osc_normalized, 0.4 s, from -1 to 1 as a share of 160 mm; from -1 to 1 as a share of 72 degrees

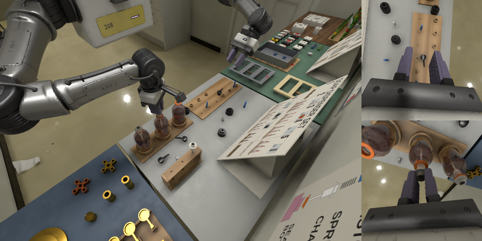R 427 -123 176, 0 0 -100, 50 -87 0, 14. L 470 270 206, -5 -70 -71, -100 7 0, 32. Base. Camera 789 -329 608, -47 41 -78, 69 73 -3

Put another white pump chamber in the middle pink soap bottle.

[-0.003, 0.001, -0.061, 0.000, 0.000, 0.000, 0.80, 0.000, 0.000, 0.000, 0.000, 0.000, 0.000, 0.31, 0.000, 0.000, 0.000]
